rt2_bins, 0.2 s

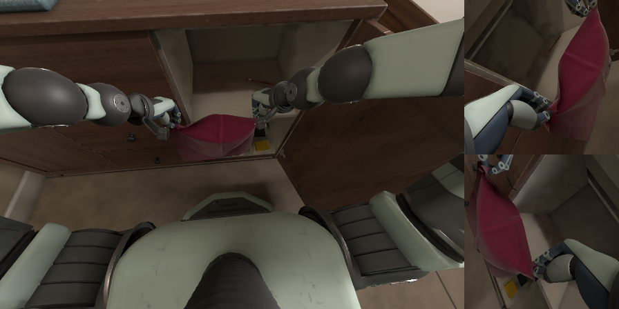R 403 -111 573, 0 0 -100, 94 35 0, 0, tips 12 33 105, 20 39 105, 5 41 107, -8 36 47. L 401 141 571, 0 0 -100, -93 38 0, 0, tips 14 -38 102, 21 -47 105, 5 -46 104, -9 -36 47. Camera 113 -5 947, 42 -4 -91, -9 -100 0

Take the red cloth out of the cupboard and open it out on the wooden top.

0 128 128 128 128 128 128 255 128 128 128 128 128 128 128 128 128 128 128 128 128 128 128 128 128 128 253 128 128 128 128 128 128 128 128 128 128 128 128
